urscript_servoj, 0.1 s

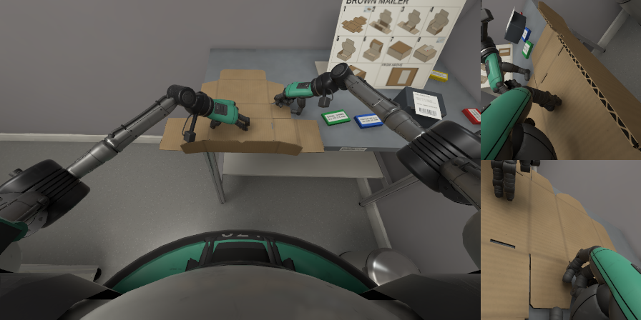R joints 56 29 -55 48 99 -56 -69, 611 -177 0, 7 13 -99, 44 89 15, 21, tips 17 21 107, 17 72 108, 6 43 74, -10 40 67, -21 39 60. L joints 41 31 -52 88 69 -54 -64, 516 40 14, 37 -4 -93, 3 100 -3, 96, tips 16 12 122, 24 -106 124, 6 -106 125, -10 -40 66, -22 -39 60. Torso joints 325. Base. Head 0 57. Camera 88 0 515, 50 0 -87, 0 -100 0
servoj([0.9801, 0.5133, -0.9532, 0.8431, 1.7282, -0.9725, -1.2003]) # right
rq_move(199) # right
set_thumb([0.017, 0.021, 0.107]) # right
set_index([0.017, 0.072, 0.108]) # right
set_middle([0.006, 0.043, 0.074]) # right
set_ring([-0.010, 0.040, 0.067]) # right
set_little([-0.021, 0.039, 0.060]) # right
servoj([0.7153, 0.5402, -0.9023, 1.5410, 1.2029, -0.9363, -1.1245]) # left
rq_move(0) # left
set_thumb([0.016, 0.012, 0.122]) # left
set_index([0.024, -0.106, 0.124]) # left
set_middle([0.006, -0.106, 0.125]) # left
set_ring([-0.010, -0.040, 0.066]) # left
set_little([-0.022, -0.039, 0.060]) # left
set_torso([0.325])
set_base([0.000, 0.000, 0.0000])
set_head([0.0013, 0.9986])

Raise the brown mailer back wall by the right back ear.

servoj([0.9846, 0.5030, -0.9528, 0.8236, 1.7297, -0.9733, -1.2072]) # right
rq_move(207) # right
set_thumb([0.018, 0.024, 0.106]) # right
servoj([0.7218, 0.5236, -0.9310, 1.5105, 1.1617, -0.9470, -1.1159]) # left
rq_move(21) # left
set_thumb([0.019, 0.008, 0.123]) # left
set_index([0.029, -0.090, 0.128]) # left
set_middle([0.006, -0.107, 0.125]) # left
set_ring([-0.010, -0.041, 0.066]) # left
set_little([-0.022, -0.039, 0.059]) # left
